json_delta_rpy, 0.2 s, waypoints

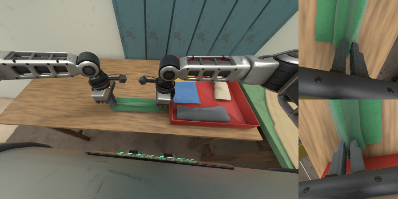R 340 -21 857, -7 6 -100, 100 4 -7, 9. L 334 198 857, -7 -9 -99, -100 -3 8, 8. Base. Head 5 58. Camera 108 6 1272, 53 5 -85, 9 -100 0

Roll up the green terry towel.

{"right": {"position": {"x": 28.7, "y": -2.5, "z": -3.4}, "rotation": {"roll": -0.8, "pitch": 8.8, "yaw": -0.1}, "grip": 0.06}, "left": {"position": {"x": 28.0, "y": 3.3, "z": -2.6}, "rotation": {"roll": 0.3, "pitch": 8.6, "yaw": -0.6}, "grip": 0.06}}
